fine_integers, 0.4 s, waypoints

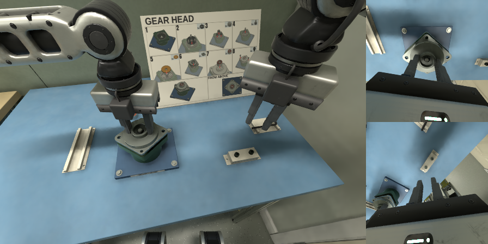R 318 -156 169, 0 0 -100, -52 -86 0, 22. L 343 103 115, 0 0 -100, -6 -100 0, 41. Base. Camera 118 -1 392, 66 0 -75, -1 -100 0
31846,-15601,16946,-30230,8421,6,2176,34348,10295,11545,-31381,1006,37,4114,0,0,0

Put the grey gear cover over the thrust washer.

31825,-15578,16945,-30227,8420,26,2176,34675,10417,11355,-31380,1008,35,99,-22,-2,1
